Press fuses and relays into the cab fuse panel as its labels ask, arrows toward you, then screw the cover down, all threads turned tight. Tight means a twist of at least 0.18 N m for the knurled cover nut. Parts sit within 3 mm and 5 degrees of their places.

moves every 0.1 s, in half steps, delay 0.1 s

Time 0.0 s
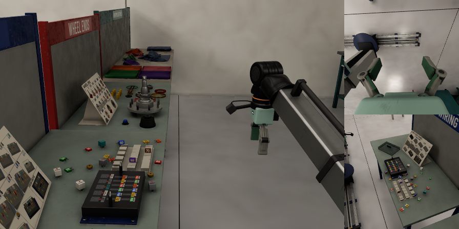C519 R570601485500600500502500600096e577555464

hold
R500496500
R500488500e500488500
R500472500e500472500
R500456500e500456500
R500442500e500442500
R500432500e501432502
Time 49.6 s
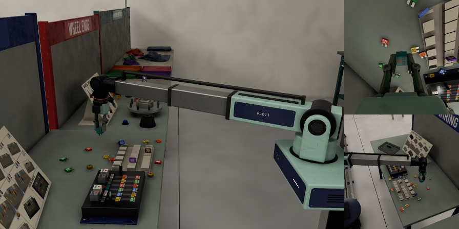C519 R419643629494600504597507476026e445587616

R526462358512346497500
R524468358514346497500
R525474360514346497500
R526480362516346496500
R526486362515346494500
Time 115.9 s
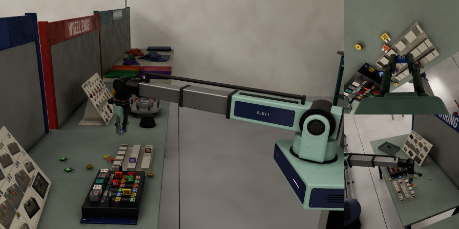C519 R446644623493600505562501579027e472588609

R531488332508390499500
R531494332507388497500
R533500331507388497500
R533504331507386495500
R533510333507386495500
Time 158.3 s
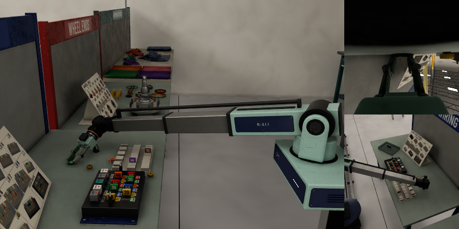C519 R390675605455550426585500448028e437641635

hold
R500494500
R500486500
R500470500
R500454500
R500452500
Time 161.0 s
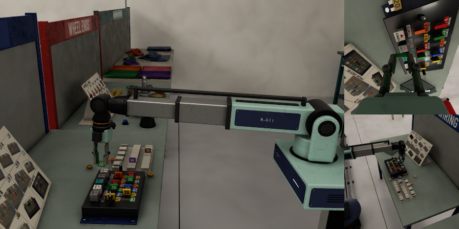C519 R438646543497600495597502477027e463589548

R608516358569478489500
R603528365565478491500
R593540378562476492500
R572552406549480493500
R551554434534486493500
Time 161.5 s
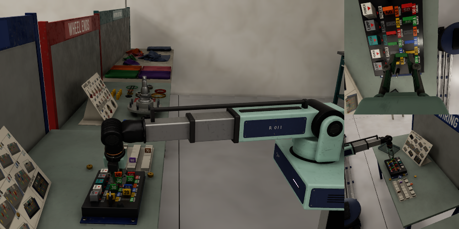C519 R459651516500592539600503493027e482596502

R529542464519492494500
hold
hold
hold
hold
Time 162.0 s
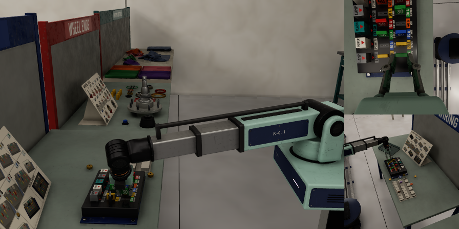C519 R464657510501587550600500498027e488605488

R500508500
R500514500
R499520498
R499522498
R500522500
R500520500
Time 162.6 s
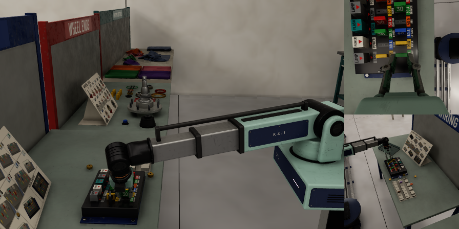C519 R464659510501587550600500498027e487607488

R500524500
R500526500
R500524500
hold
hold
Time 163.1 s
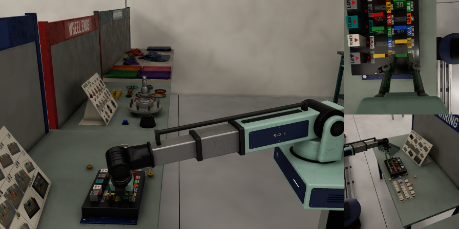C519 R464662510500586551600501498027e487610487

R500506500
R500500500
R500498500
hold
hold
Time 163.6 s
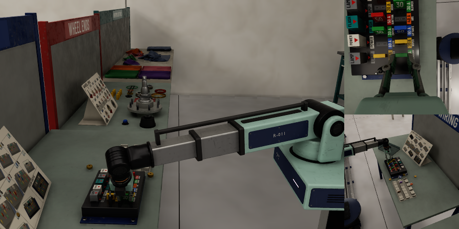C519 R464662510501586550600500498027e487610488

hold
hold
R500498500500500500514
R500498500500500500510
hold
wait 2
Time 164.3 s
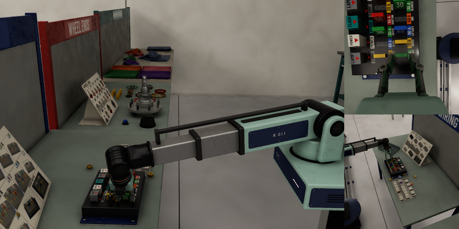C519 R464662510501587550600500498038e487610488

hold
R500490500
R500470500
R501430502500500504500
R498384505496500512500
R495348513494502522500
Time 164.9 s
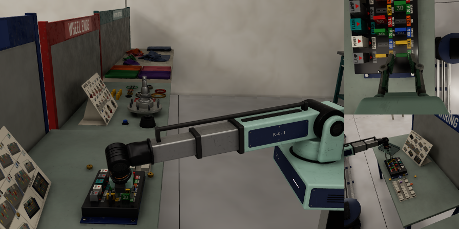C519 R464658510500587550600501498038e488606488

R490328523494504526500
R487324538493508531510
R483326552495510530500
R478332572493514531500
R470340590491520530500
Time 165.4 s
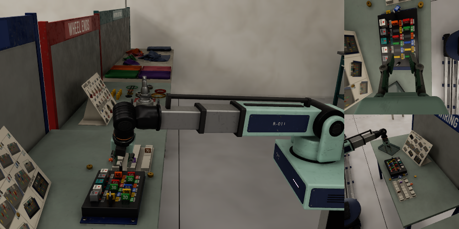C519 R462626515487588546598517495039e493578494

R465356609487530531500
R459372627479540532500
R455396644471552536500
R450420657463562537500
R447450666457570537500
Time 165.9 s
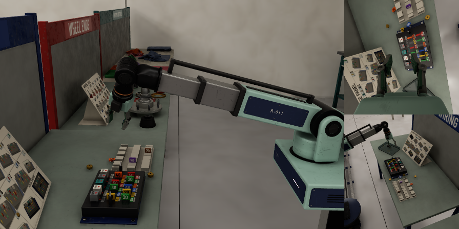C519 R455598536477589540589535471048e492554515

R447478671452574535500
R447510673449576529500
R449536670451574522500
R449564661455568516500
R454588651458560508500
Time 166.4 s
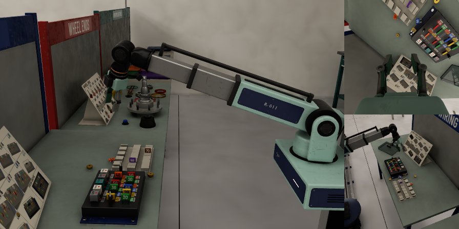C519 R444594569473594523554534423048e483548552

R459610638466550501500
R465630625474540494500
R469644608480530489500
R473656593487520484500
R479666576490514480500
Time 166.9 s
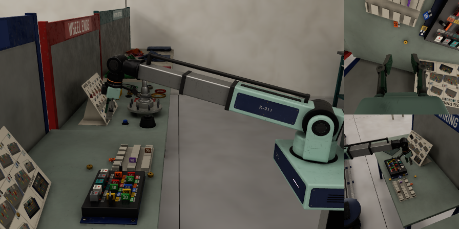C519 R436616596478597509524514404048e471564583

R484674561491508478500
R488674546491506478500
R494670533492504480500
R496650521492502481500
R498626512494500485500
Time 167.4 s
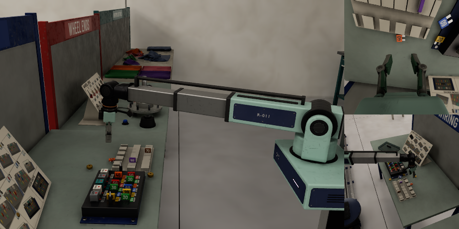C519 R432649608493600503518504402048e460592597

R500588504495500489500
R501552502
hold
hold
hold
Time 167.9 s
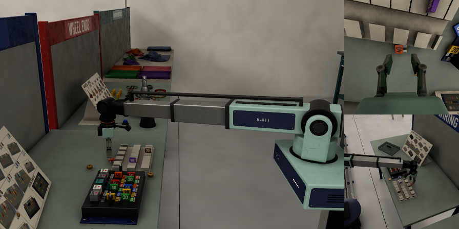C519 R432667610500600500518500402048e455608600

hold
R500512500503500497500
R498526501
R498538501505500496500
R498542501
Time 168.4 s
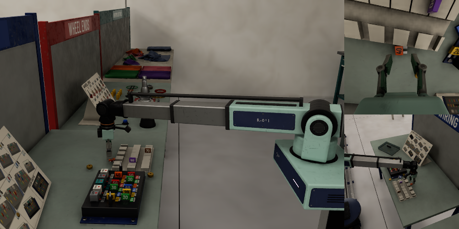C519 R432669610501600501518501402048e454609600

R500536500
R500526500
hold
hold
hold
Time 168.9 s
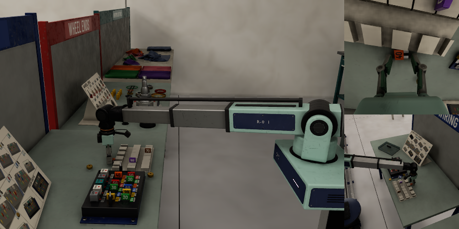C519 R432675610502600502518502402048e454615599

R500502500500500500473
hold
hold
hold
hold
hold
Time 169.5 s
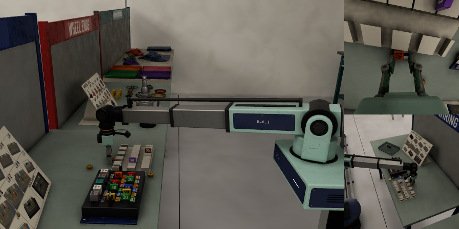C519 R432675610502600502518502402032e454615599

R500494500
R500486500
R500470500
R500454500
R500452500
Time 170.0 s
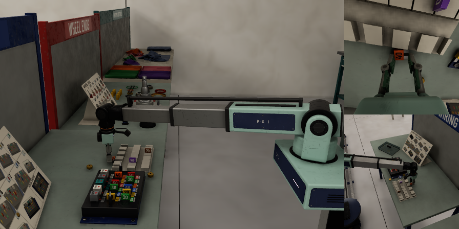C519 R432673610502600502518502402032e454614599

R500464500
hold
hold
hold
hold
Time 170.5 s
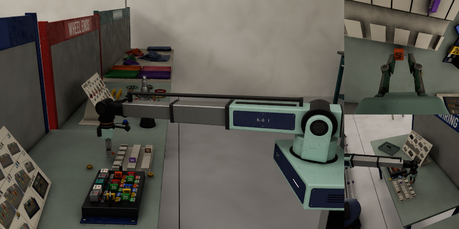C519 R432667610502600502518502402032e454608599

hold
R488484470500506504500
R474472437499514509500
R459482394499524513500
R450508372498532512500
R455536384497528508500
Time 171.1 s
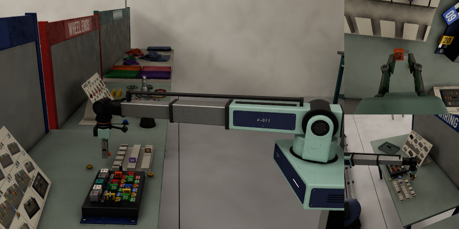C519 R428664599498600502510502401032e453606592

R466552417496522502500
R481552454
R492544480
R499532492
R499520498498500501500
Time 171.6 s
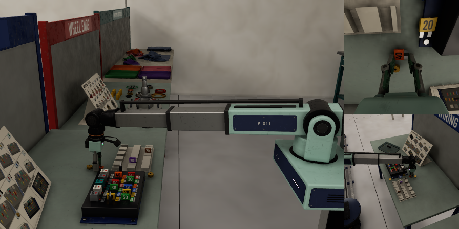C519 R423673586497600501498501400032e449613579

R500512500
hold
hold
hold
hold
R500500500500500500515
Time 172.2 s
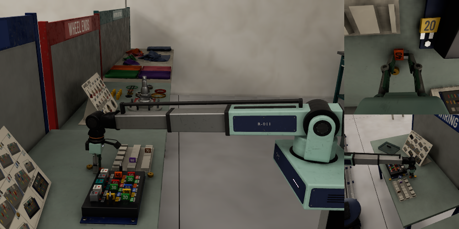C519 R423675586496600500498500400032e449615579

R500500500500500500511
hold
hold
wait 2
R500490500
R500472500
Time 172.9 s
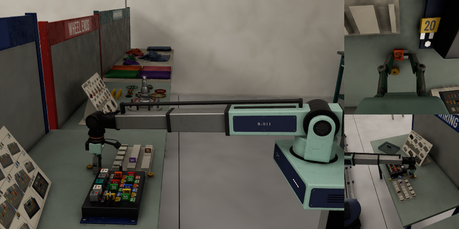C519 R423675586496600500498500400044e449615579

R501450502490486502500
R503432503472458505500
R505430507453430511500
R507444508436408518500
R506462510428400530500
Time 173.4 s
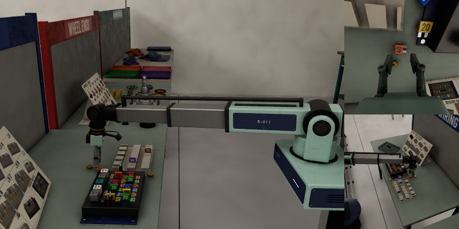C519 R423666586495599488515489402043e449608585

R506476510424396542500
R506488510423400555500
R506494510423404566500
R506504510424414574500
R505510511429424579500
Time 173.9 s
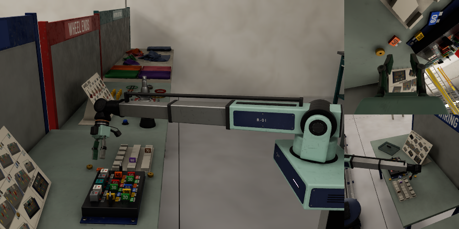C519 R424661588496579439578464448044e449613612

R505520511438440575500
R504532509448456562500
R505532507462472546500
R502524504
hold
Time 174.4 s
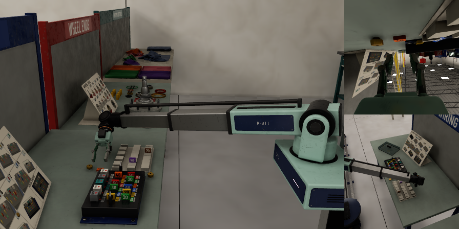C519 R425665590498546411600495495044e448634628

hold
hold
R500500500
hold
R500506500
R500520500
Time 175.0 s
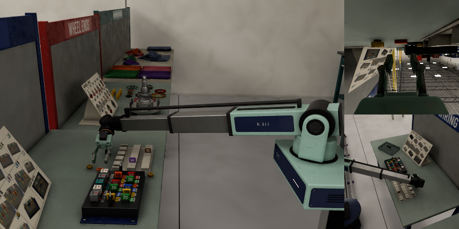C519 R425667590498542409600500497044e448637629

R500532500
R500540500
R500538500
R500530500
R500520500
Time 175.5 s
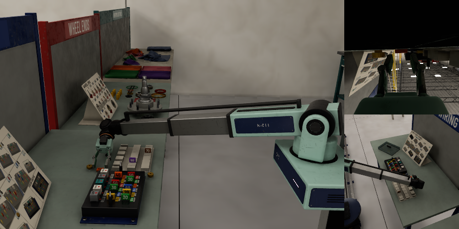C519 R426673590498542409600500497043e448642629

hold
hold
hold
R500500500500500500472
hold
hold
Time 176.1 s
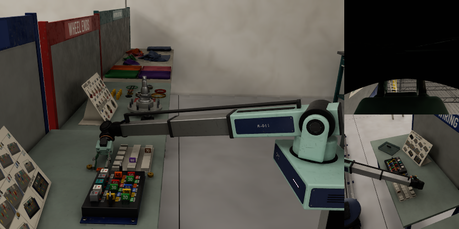C519 R426675590498542409600500497044e448645629

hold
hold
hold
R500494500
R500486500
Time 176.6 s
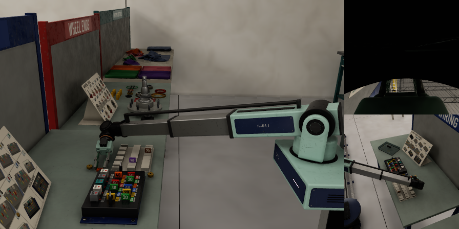C519 R426675590498542409600500497027e448644629

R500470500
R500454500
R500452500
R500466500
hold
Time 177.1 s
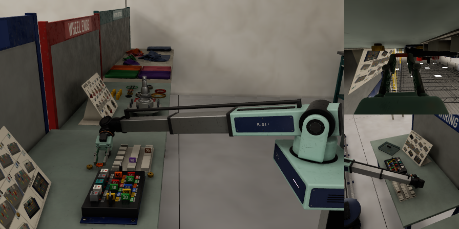C519 R425668590497543410600500497028e448639629

R500494500
hold
hold
hold
R504466494507500501500
R511432485516500502500
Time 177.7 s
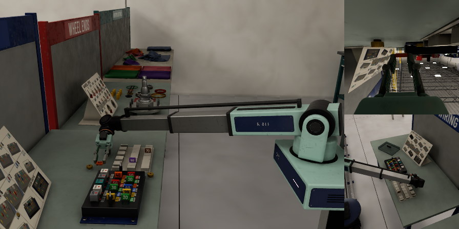C519 R426667590498542409600500497027e448637629

R525402462535500496500
R544394439553502491500
R558406416569502485500
R569424400581504482500
R576446391590504483500
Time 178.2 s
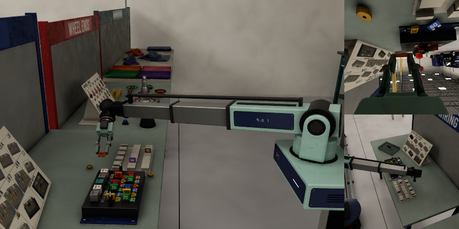C519 R431651582499563422600497497027e454612615

R581462387595504485500
R584478383598504490500
R586492378600502496500
R587508376600496502500
R586522378599492505500
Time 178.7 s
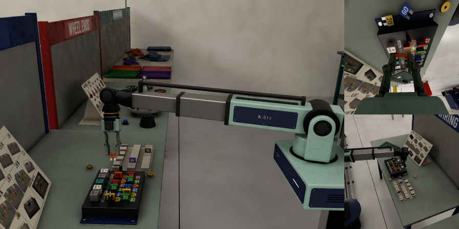C519 R447644559505597475599492490027e468589567

R579538388592488508500
R569552400580484506500
R551560425560486504500
R534560451539488499500
R518546475
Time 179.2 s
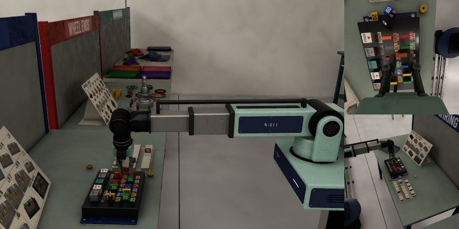C519 R462651537501594534600501495027e486597519

hold
hold
hold
hold
R499506498
R499512498502500499500
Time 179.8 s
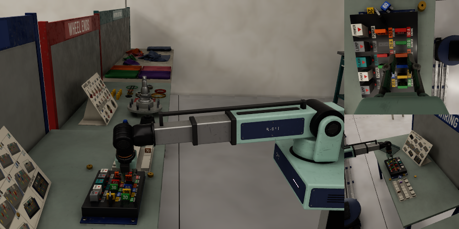C519 R464657534501591542600500498027e489603513

R499518498
R500522500
R500522500
R500522500
R500524500
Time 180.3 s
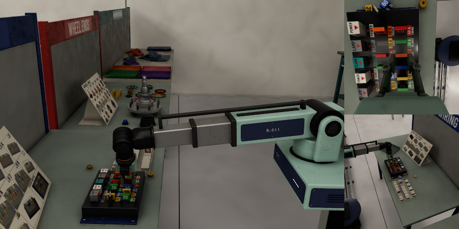C519 R464660534501590543600500498027e488606512

R500526500
R500524500
hold
hold
hold
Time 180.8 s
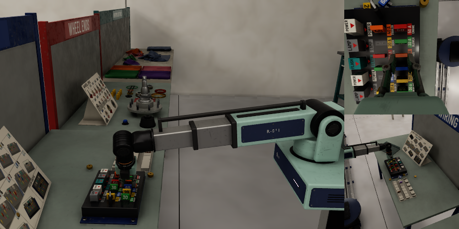C519 R464662534501590544600500498027e488608512

R500506500
R500498500
R500496500
hold
hold
hold
